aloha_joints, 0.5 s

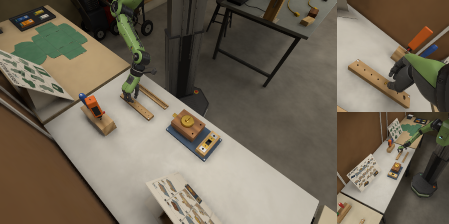R joints -25 45 103 -64 83, 334 -473 68, 3 -4 -100, 53 -85 5, 14, tips 15 32 124, 23 61 125, 6 62 125, -10 40 66. Torso joints 894. Base. Camera 928 -480 806, -51 18 -84, 32 95 1
[-0.439, 0.778, 1.795, -1.108, 1.449, 0.15, 0.015, 0.032, 0.124, 0.023, 0.061, 0.125, 0.006, 0.062, 0.125, -0.010, 0.040, 0.066, 0.894, 0.000, 0.000, 0.000]

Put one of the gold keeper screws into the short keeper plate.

[-0.445, 0.786, 1.808, -1.116, 1.457, 0.15, 0.015, 0.032, 0.124, 0.023, 0.061, 0.126, 0.006, 0.061, 0.125, -0.010, 0.041, 0.066, 0.877, 0.000, 0.000, -0.001]
